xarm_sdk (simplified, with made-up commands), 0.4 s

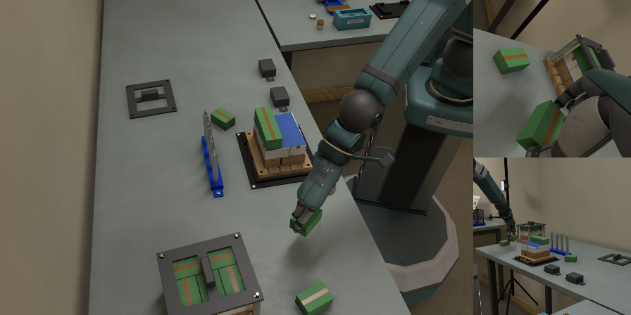R 549 -316 85, -5 -10 -99, 90 -43 0, 35, tips 15 13 124, 15 82 125, 7 44 68. Base. Camera 1054 -329 769, -67 -18 -72, -25 97 -1
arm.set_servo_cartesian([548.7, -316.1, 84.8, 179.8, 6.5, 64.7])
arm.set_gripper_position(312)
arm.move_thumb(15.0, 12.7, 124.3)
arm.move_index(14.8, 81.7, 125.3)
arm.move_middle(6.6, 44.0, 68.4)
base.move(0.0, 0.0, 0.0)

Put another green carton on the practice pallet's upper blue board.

arm.set_servo_cartesian([442.2, -342.4, 136.4, 180.0, 3.0, 50.5])
arm.set_gripper_position(181)
arm.move_thumb(15.4, 24.5, 123.3)
arm.move_index(15.5, 70.0, 124.3)
arm.move_middle(6.6, 44.1, 64.4)
base.move(0.1, 0.0, 0.0)
